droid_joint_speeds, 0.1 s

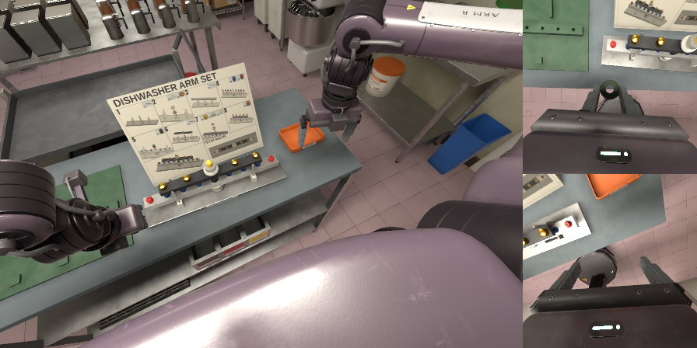R joints 122 68 -123 114 -83 9 148, 419 -331 1023, -1 0 -100, -26 -97 0, 110. L joints 104 53 -109 140 -77 -22 -5, 383 172 997, 37 0 -93, 0 -100 0, 35. Torso joints 781. Base. Camera 119 -27 1478, 49 -21 -85, -39 -92 0

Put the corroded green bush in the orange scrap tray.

[-0.01, 0.01, -0.01, -0.03, 0.01, 0.00, -0.04, 0.00, 0.00, -0.06, 0.01, -0.02, -0.01, 0.01, 0.04, 1.00, 0.000, 0.008, -0.067, 0.00]
